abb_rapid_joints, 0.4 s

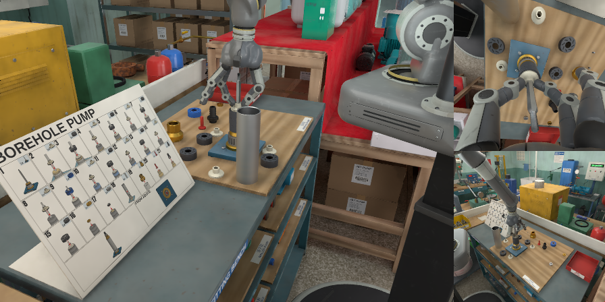R joints -30 22 -12 125 1 36 -33, 480 144 181, 5 3 -100, 83 55 6, 15, tips 0 -20 175, 30 97 175, 0 18 177, -30 97 175. Torso joints 880. Base. Camera -238 860 546, 65 -60 -47, -68 -73 0
MoveAbsJ [-29.5,21.7,-12.4,125.0,1.2,35.9,-33.3], vmax, fine, tool0;
g_MoveTo 14.9;
Set_thumb [0.0,-19.9,175.4];
Set_index [30.3,97.1,175.1];
Set_middle [0.0,18.3,177.1];
Set_ring [-30.3,96.9,175.1];
Set_torso [880.0];
Set_base [0.0,0.0,0.0];

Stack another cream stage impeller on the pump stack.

MoveAbsJ [-28.2,21.8,-12.2,124.4,1.0,36.5,-35.1], vmax, fine, tool0;
g_MoveTo 25.5;
Set_thumb [0.0,-25.8,175.4];
Set_index [30.3,95.5,175.1];
Set_middle [0.0,24.0,176.8];
Set_ring [-30.3,97.2,174.9];
Set_base [0.1,0.0,0.0];
